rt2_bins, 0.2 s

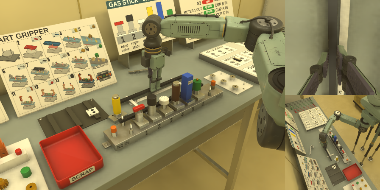R 752 -42 32, 0 0 -100, -100 1 0, 13. Base. Camera 96 460 526, 69 -47 -55, -58 -81 -4

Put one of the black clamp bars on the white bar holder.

0 128 128 128 128 128 128 195 128 128 128
